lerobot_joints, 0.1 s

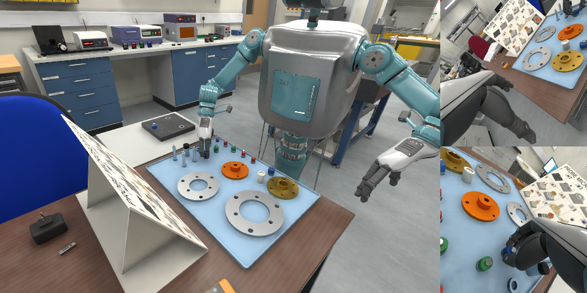R joints 39 31 -38 108 35 -73 12, 525 -138 31, 0 0 -100, 85 53 0, 16, tips 16 30 124, 24 60 125, 6 61 125. L joints 16 59 13 114 71 -80 -8, 470 400 153, 0 0 -100, -91 42 0, 96, tips 15 12 123, 21 -106 124, 4 -106 125. Torso joints 225. Base. Camera 1034 378 514, -64 -56 -53, -67 74 3
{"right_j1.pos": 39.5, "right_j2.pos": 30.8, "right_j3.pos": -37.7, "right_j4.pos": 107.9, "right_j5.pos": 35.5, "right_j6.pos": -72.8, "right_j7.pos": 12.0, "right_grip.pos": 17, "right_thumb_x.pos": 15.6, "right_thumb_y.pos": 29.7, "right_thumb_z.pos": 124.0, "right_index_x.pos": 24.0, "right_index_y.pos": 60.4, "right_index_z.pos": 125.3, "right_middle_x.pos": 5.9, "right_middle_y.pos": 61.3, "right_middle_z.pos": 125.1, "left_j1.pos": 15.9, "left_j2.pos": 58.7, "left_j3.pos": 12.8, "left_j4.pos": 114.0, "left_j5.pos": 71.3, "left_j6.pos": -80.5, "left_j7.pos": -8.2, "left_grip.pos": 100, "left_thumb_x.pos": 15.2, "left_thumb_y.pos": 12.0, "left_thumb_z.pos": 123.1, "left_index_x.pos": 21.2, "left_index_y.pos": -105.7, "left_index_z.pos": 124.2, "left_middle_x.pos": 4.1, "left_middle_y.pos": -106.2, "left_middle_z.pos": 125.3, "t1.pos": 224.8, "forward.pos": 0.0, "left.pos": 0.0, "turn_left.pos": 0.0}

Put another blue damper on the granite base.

{"right_j1.pos": 39.9, "right_j2.pos": 30.9, "right_j3.pos": -37.5, "right_j4.pos": 108.4, "right_j5.pos": 35.9, "right_j6.pos": -73.5, "right_j7.pos": 12.1, "right_grip.pos": 1, "right_thumb_x.pos": 16.6, "right_thumb_y.pos": 43.6, "right_thumb_z.pos": 120.6, "right_index_x.pos": 23.0, "right_index_y.pos": 52.3, "right_index_z.pos": 123.4, "right_middle_x.pos": 5.9, "right_middle_y.pos": 54.9, "right_middle_z.pos": 123.1, "left_j1.pos": 15.9, "left_j2.pos": 58.7, "left_j3.pos": 12.8, "left_j4.pos": 114.0, "left_j5.pos": 71.3, "left_j6.pos": -80.5, "left_j7.pos": -8.2, "left_grip.pos": 100, "left_thumb_x.pos": 15.2, "left_thumb_y.pos": 12.0, "left_thumb_z.pos": 123.1, "left_index_x.pos": 21.2, "left_index_y.pos": -105.7, "left_index_z.pos": 124.2, "left_middle_x.pos": 4.1, "left_middle_y.pos": -106.2, "left_middle_z.pos": 125.3, "t1.pos": 224.8, "forward.pos": 0.0, "left.pos": 0.0, "turn_left.pos": 0.0}
